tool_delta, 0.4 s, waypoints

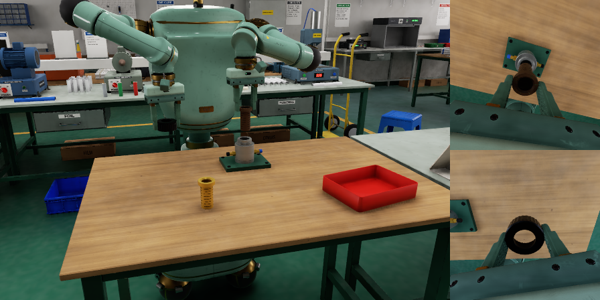R -181 282 1060, 0 100 0, -91 0 -42, 58. L 62 246 1131, 0 100 0, -96 0 -29, 43. Base. Camera 1243, 0 33 95, 100 1 0

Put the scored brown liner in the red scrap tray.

R500500500500500500489 L500500499500500500489 B502499465
